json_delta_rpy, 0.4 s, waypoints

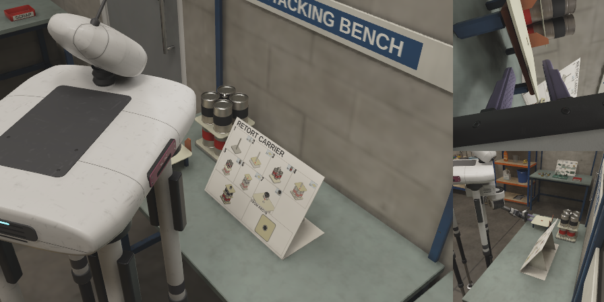R 597 183 871, 70 -71 0, 0 0 100, 40. Base. Camera -739 -572 2040, 77 24 -60, 29 -96 0

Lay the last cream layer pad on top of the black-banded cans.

{"arm": {"position": {"x": 0.0, "y": -0.2, "z": 1.0}, "grip": 0.00}, "base": {"forward": 0.1, "left": 0.2, "turn_left": 0.0}}
